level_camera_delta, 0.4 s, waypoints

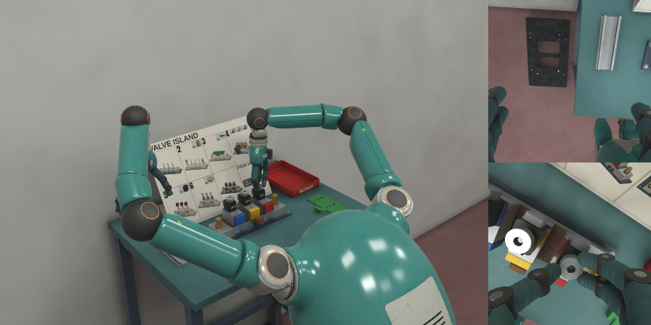R 26 878 1634, 0 100 0, 33 0 94, 16, tips 0 -17 145, 12 16 146, -12 15 146. L -290 746 1317, 0 100 0, 79 0 61, 126, tips 0 75 145, 12 -74 147, -12 -74 147. Base. Camera 1007, -1 44 90, 100 3 0

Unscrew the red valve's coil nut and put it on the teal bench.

R499501500500396501485t500514494i500488495m500489496 L499500501 B499500500
